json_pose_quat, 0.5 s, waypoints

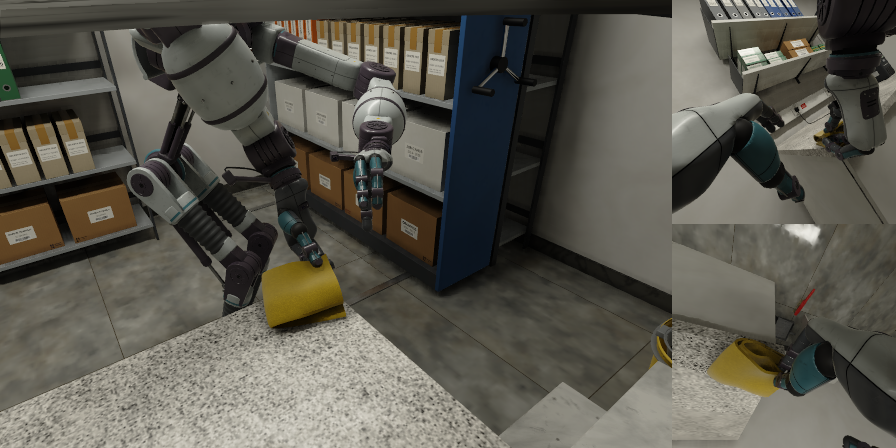R 508 -635 896, 59 -78 -23, 6 33 -94, 1, tips 25 44 154, 29 65 156, 6 66 155. L 587 -523 946, 9 -74 -67, -9 66 -74, 112, tips 21 8 153, 30 -124 155, 5 -124 155. Camera 670 -1273 1339, -17 86 -48, 98 18 -3
{"right": {"position": [0.508, -0.635, 0.896], "rotation": [0.270, -0.153, 0.770, -0.558], "gripper": 0.001, "thumb": [0.025, 0.044, 0.154], "index": [0.029, 0.065, 0.156], "middle": [0.006, 0.066, 0.155]}, "left": {"position": [0.587, -0.523, 0.946], "rotation": [0.026, -0.058, 0.912, -0.406], "gripper": 0.112, "thumb": [0.021, 0.008, 0.153], "index": [0.030, -0.124, 0.155], "middle": [0.005, -0.124, 0.155]}}

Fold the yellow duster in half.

{"right": {"position": [0.510, -0.645, 0.922], "rotation": [0.277, -0.109, 0.780, -0.550], "gripper": 0.000, "thumb": [0.025, 0.078, 0.140], "index": [0.028, 0.040, 0.144], "middle": [0.007, 0.055, 0.150]}, "left": {"position": [0.587, -0.522, 0.946], "thumb": [0.022, 0.008, 0.153], "middle": [0.006, -0.124, 0.155]}}
